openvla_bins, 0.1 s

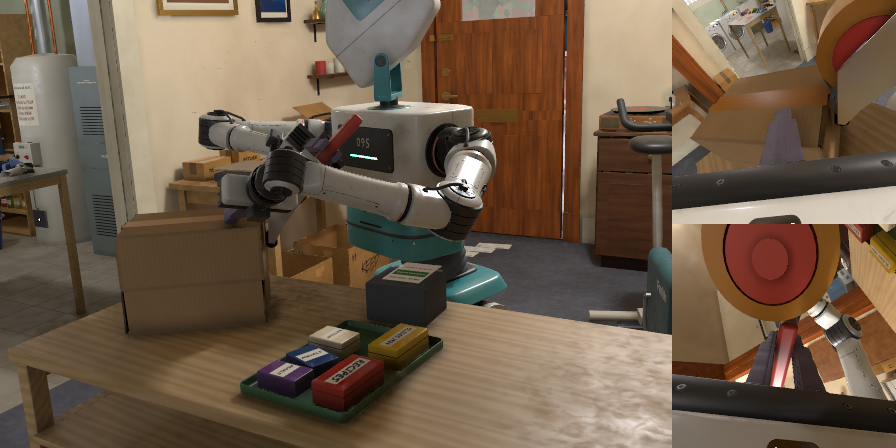R -13 -141 1439, 24 8 -97, 72 66 23, 22. L -196 -15 1390, -45 25 86, 89 7 44, 0. Base. Camera 517, -6 -97 -24

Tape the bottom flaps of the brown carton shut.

126 129 128 129 129 125 0 128 128 128 128 128 128 0 128 128 128
